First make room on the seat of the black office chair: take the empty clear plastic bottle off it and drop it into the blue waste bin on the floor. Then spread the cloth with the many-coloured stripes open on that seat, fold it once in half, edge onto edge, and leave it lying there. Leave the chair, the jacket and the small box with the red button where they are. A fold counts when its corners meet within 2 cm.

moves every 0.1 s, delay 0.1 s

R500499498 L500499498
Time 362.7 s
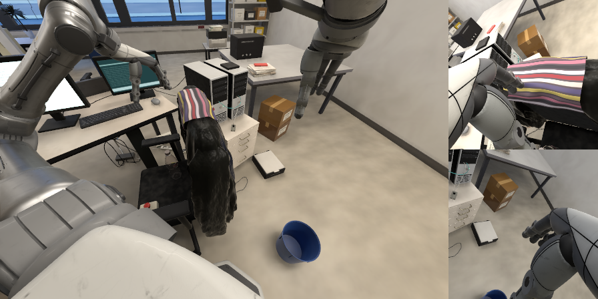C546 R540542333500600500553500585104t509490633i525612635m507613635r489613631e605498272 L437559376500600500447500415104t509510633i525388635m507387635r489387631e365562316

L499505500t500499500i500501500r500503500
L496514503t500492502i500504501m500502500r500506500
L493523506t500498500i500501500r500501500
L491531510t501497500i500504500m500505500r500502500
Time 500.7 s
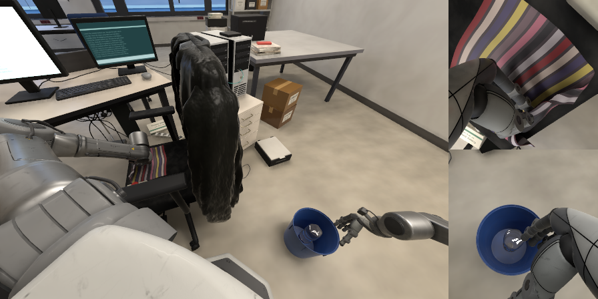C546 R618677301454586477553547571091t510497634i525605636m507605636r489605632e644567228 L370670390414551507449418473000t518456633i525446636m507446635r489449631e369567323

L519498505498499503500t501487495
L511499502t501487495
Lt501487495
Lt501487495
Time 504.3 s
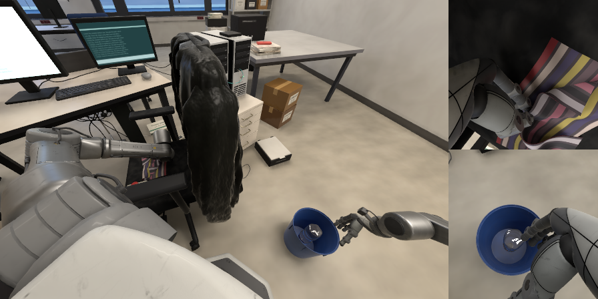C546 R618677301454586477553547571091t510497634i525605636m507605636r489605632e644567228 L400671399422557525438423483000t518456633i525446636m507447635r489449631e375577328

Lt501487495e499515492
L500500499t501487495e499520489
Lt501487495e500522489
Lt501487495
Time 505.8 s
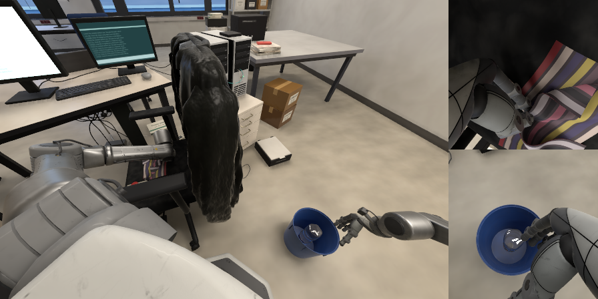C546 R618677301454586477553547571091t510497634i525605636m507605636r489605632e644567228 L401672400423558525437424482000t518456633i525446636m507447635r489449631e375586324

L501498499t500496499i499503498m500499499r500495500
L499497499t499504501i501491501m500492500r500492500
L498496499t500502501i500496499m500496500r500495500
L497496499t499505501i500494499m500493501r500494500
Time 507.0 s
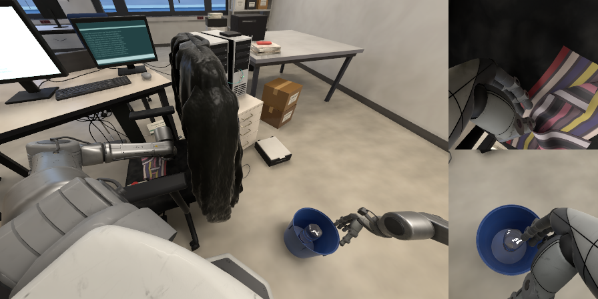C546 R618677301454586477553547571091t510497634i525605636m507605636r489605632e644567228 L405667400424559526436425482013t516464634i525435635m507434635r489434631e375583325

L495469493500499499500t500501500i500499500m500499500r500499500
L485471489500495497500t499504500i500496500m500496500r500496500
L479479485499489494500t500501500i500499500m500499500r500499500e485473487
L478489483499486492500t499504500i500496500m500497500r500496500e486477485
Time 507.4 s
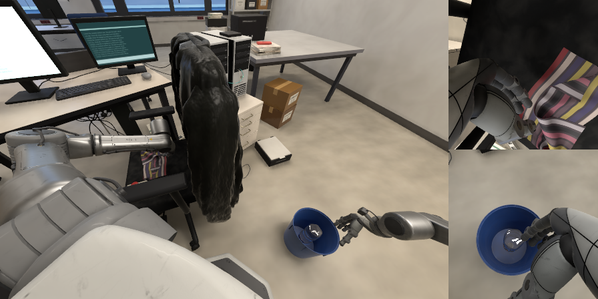C546 R618677301454586477553547571091t510497634i525605636m507605636r489605632e644567228 L404655397424561524435427480019t516467634i525432635m507431635r489431631e371573323

L478496482499484491500t500501500i500499500m500499500r500499500
L478499483499484491500t499504500i500496500m500496500r500496500
L478499483499484491500t500501500i500499500m500499500r500499500
L478499482499484491500t499504500i500497500m500496500r500497500
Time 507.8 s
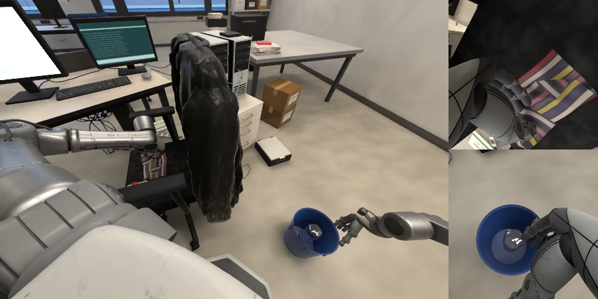C546 R618677301454586477553547571091t510497634i525605636m507605636r489605632e644567228 L394653389430571506432436465025t515470634i525429635m507429635r489428631e365563317

L478499482499484492500t500501500i500499500m500499500r500499500
L478500482499484492500t499504500i500496500m500496500r500497500
L478500483499484491500t500501500i500499500m499500500r500499500
L477500482499485491500t499503500i500497500m500497500r500497500
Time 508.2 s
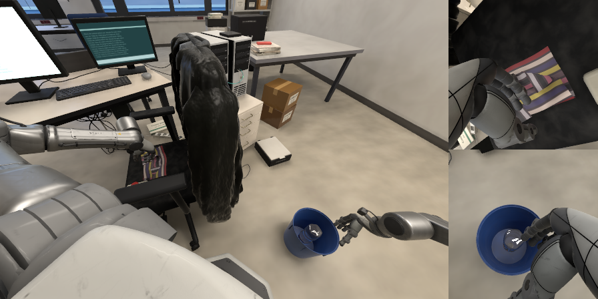C546 R618677301454586477553547571091t510497634i525605636m507605636r489605632e644567228 L385654381441580489434444450032t515473634i525426635m507425635r489425631e361554310

L477500482499485491500t500501500i500499500m500499500r500499500
L478500482499484491500t499504500i500496500m500496500r500496500
L478500482499484492500t500501500i500500501m500499500r500499500
L477500482499485492500t500503500i500497500m500497500r500497500
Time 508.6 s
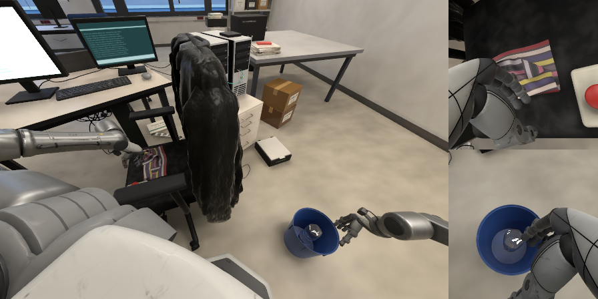C546 R618677301454586477553547571091t510497634i525605636m507605636r489605632e644567228 L376655373457587476440453435037t514476634i525423635m506423635r489422631e357553300

L478500482499485492500t500500499i499500500m500500499r500499500e492513473
L481500484499487493500t499503500i500496500m500497500r500497500e493522472
L485500487499489494500t499506500i500494500m500494500r500494500e495524474
L490500492499493497500t498509500i500491500m500490500r500491500e498517485
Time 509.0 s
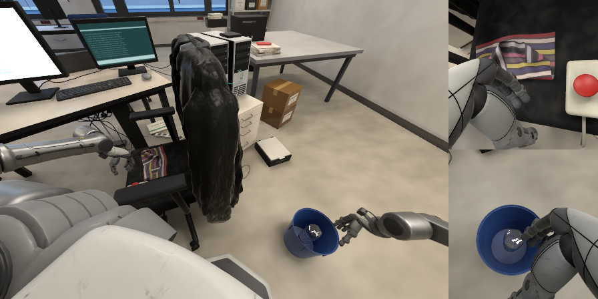C546 R618678301454586477553547571091t510497634i525605636m507605636r489605632e644568229 L368656366473591468449458425040t514477634i524421635m506421635r489420631e353559287

Lt498511500i500490500m500489500r500490500
L500499499t498511500i500489500m500489500r500489500
Lt498511500i500489500m500490500r500489500
Lt498511500i500490500m500490500r500489500
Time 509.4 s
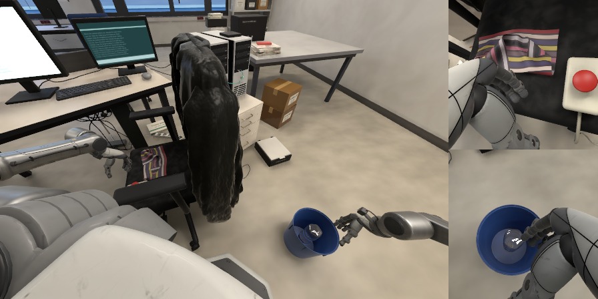C546 R618677301454586477553547571091t510497634i525605636m507605636r489605632e644567229 L365656364480591465454459421067t512490634i525408636m506407635r489407631e352563283

Lt498510499i500490499m500490500r500490500
Lt498510499i500493500m500489500r500490500
Lt498510499i500494501m500489500r500491499
Lt499510497i500489497m500490498r500490497
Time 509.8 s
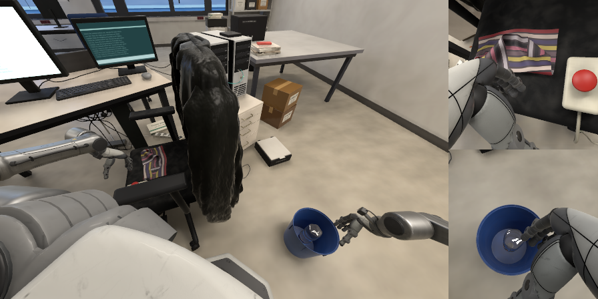C546 R618677301454586477553547571091t510497634i525605636m507605636r489605632e644567229 L365656363479591465454459421094t510504634i525394635m507394635r488393632e352562283

Lt499510496i500488495m500490496r500489496
Lt499509495i500487493m500490494r500490495
Lt499512495i500488493m500489493r500489493
Lt498513494i500489492m500489492r500490493
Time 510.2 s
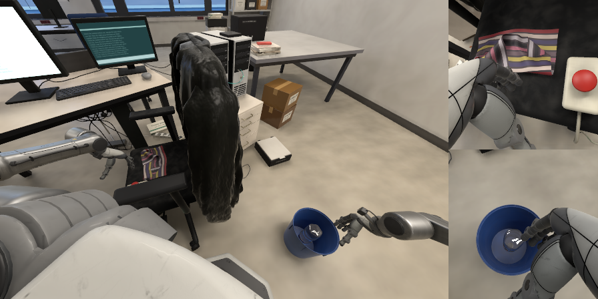C546 R618677301454586477553547571091t510497634i525605636m507605636r489605632e644567229 L365656363479591465454459421104t508518629i525381631m507380631r488379627e352562284

Lt499511492i500489492m500490492r500490492
Lt499510492i500489491m500490492r500490492
Lt499510491i500489490m500490491r501492492
Lt499511491i500492492m500491492r500493493
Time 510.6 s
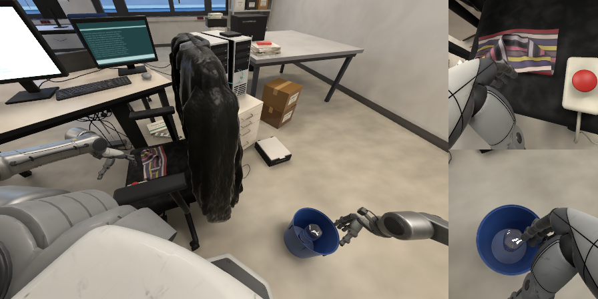C546 R618677301454586477553547571091t510497634i525605636m507605636r489605632e644567229 L365656363479591465454459421104t507526626i525368622m507368622r488368619e352562283

Lt500504496m500495494r500494494
Lt500502498
hold
Lr500499499
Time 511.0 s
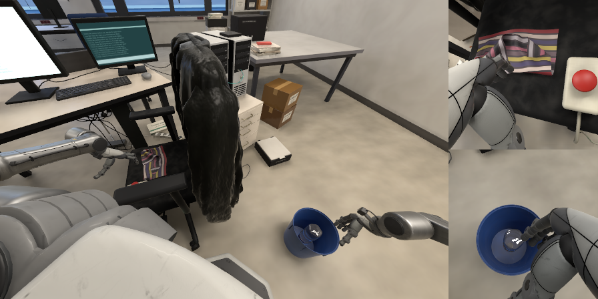C546 R618677301454586477553547571091t510497634i525605636m507605636r489605632e644567229 L365656363479591465454459421104t506538616i525358612m507358612r489357609e352562283

L500499501502501499500t500499500i500504504m500503504r500503503
L500500505505503497500t500496503i500507507m500506507r500507507
L500501510508505495500t501493506i500510509m500509509r500510509
L500502513511506494500t501490509i500511509m500510509r500510509
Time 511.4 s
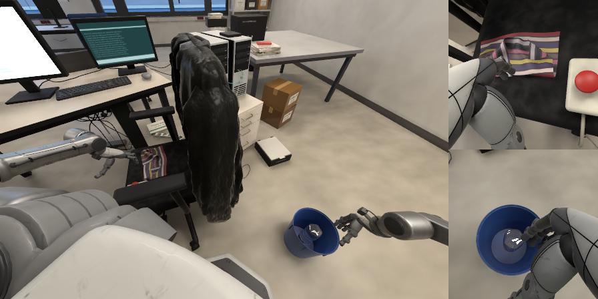C546 R618677301454586477553547571091t510497634i525605636m507605636r489605632e644567229 L365656366481594470450465421104t506536617i525363618m507362618r489362614e352564283

L500503515512506493500t501489507i500511508m500511508r500510509
L500503516513507492500t501490505i500511508m500511508r500511508
L500503516514508492500t501490504i500510507m500511507r500511507
L499503516513508493500i500511507m500510507r500511506
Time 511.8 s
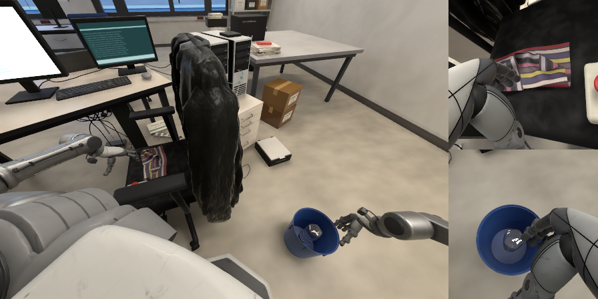C546 R618677301454586477553547571091t510497634i525605636m507605636r489605632e644567229 L365658373489598487440483422104t507525625i525375627m507374627r489374624e353572280

L499504517513507493500t501496501i500511506m500510506r500510505
L499504517513507492500t500496501i500511503m500511503r500511503
L499504516513507492500t501493504i500511501m500511501r500510501
L499504516513508492500t501492504i500509500m500511500r500510500
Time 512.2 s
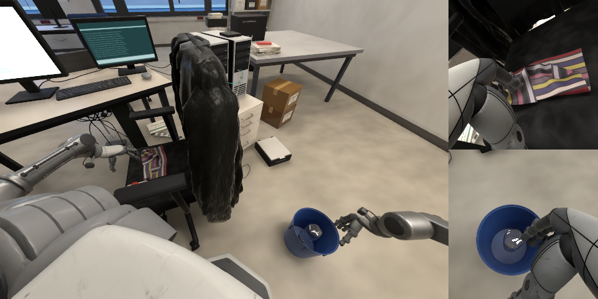C546 R618677301454586477553547571091t510497634i525605636m507605636r489605632e644567229 L366660382502600510430508429104t508515630i525393636m507390635r489391631e356585279

L499504516513508493500t501491503i500506499m500510500r500510500
L499504517514507493500t501490501i500506499m500510500r500510500
L499504517513507492500t501492500i500508499m500510500r500510500
L500505516512507493500t501492500i500509500m500511500r500510500
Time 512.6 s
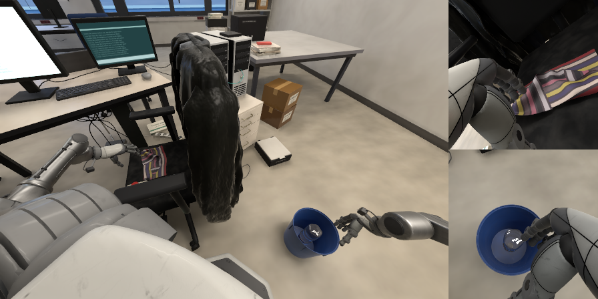C546 R618677301454586477553547571091t510497634i525605636m507605636r489605632e644567229 L366662390514595526425527440087t510505634i525401636m507402635r489402631e363599284

L500504514510506494500t501491500i500509500m500511500r500510500
L500502510508505495500t502490500m500505500r500505500
L500501507506503497500t502490500i500505500m500504500r500505500
Lt502490500i500505500
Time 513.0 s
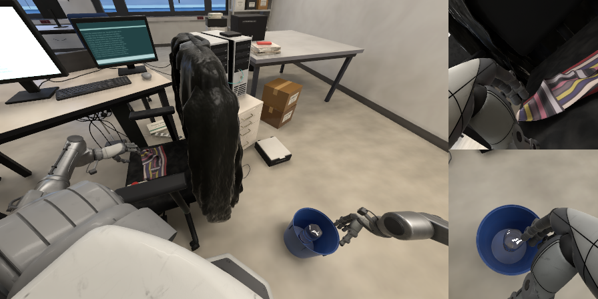C546 R618677301454586477553547571091t510497634i525605636m507605636r489605632e644567228 L366664397527587540424545454062t512492634i525413635m507415635r489414631e370605295

Lt501494500
Lt501495500i500502500
Lt500499500m500501500
L503501502500501499500r500499500
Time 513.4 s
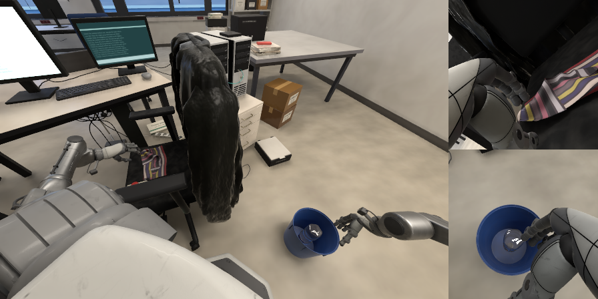C546 R618677301454586477553547571091t510497634i525605636m507605636r489605632e644567228 L366664397528587541423546455050t513483634i525417635m507417635r489417631e371606296

L509505508499502498500i500498500m500498500r500498500
L514509512498502497500t500502500i500496500m500496500r500496500
L516510513498502496500t499505500i500492500m500492500r500493500
L516509513499503496500t500502500i500497500m500497500r500497500
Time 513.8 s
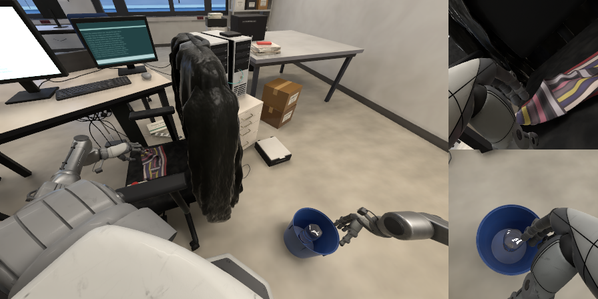C546 R618677301454586477553547571091t510497634i525605636m507605636r489605632e644567228 L371667401532587539424548456054t513485634i525414635m507414635r489414631e374607302

L515506512499503496500t499504500i500496500m500496500r500496500
L514504509499502497500t499506500i500495500m500494500r500494500
L512502505t499507500i500493500m500493500r500493500
L510500501
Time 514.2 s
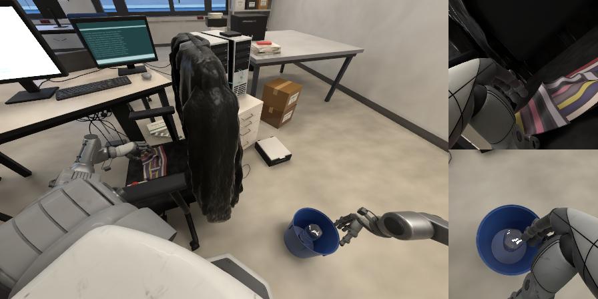C546 R618677301454586477553547571091t510497634i525605636m507605636r489605632e644567228 L377670406538585536425551458067t512490634i525408635m507407635r489407631e380607314

L509500497
L508501494e495505486
L507501491500500499500t500502500
L506501489t500498500i500501500r500503500
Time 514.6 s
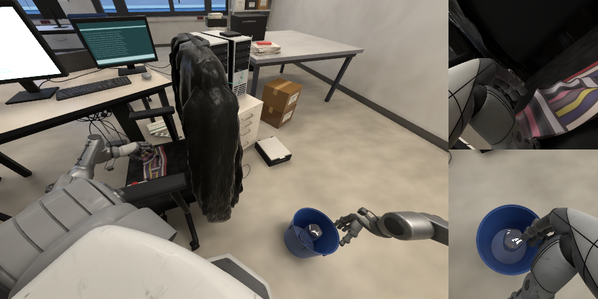C546 R618677301454586477553547571091t510497634i525605636m507605636r489605632e644567228 L381670405537586536425550458072t512492634i525404635m507404635r489404631e379609310

L504501488t500500501i500502500m500502500r500502500
L503501488t500497500i500503500m500503500r500503500
L502501490i500505500m500505500r500504500
L500501492t500497500i500502500m500501500r500505500
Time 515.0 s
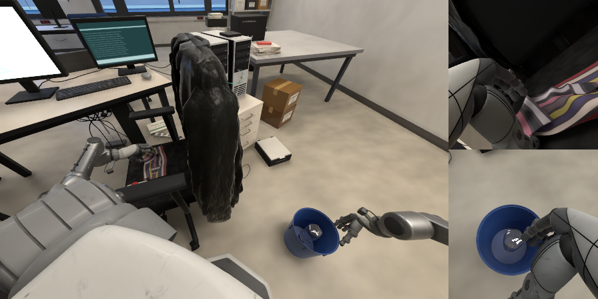C546 R618677301454586477553547571091t510497634i525605636m507605636r489605632e644567228 L382671401538585536425551458065t512488634i525407635m507407635r489407631e377611303

L499500495t500491500i500506500m500503500r500505500
L498500497t501488499i500507500m500504500r500504500
L498499498t501484498i500510500m500506500r500504500
L498498499t500489498i500508499m500506499r500506500
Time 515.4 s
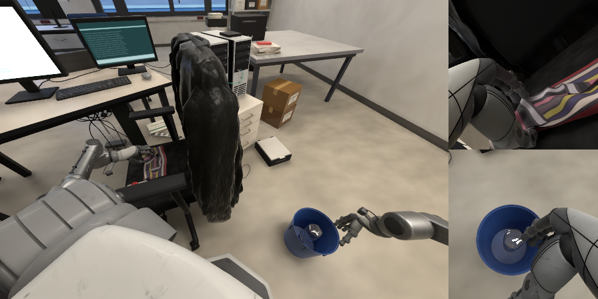C546 R618677301454586477553547571091t510497634i525605636m507605636r489605632e644567228 L382671399538585536425551458052t514480634i525413635m507410635r489412631e377611301

L498498499t499505501i500501500m500501500r500501500
L498499499t499506501i500501500m500502500r500502500
L498499498t499503501i500504500m500505500r500505500
L498499498t500498500i500504500m500509500r500508500
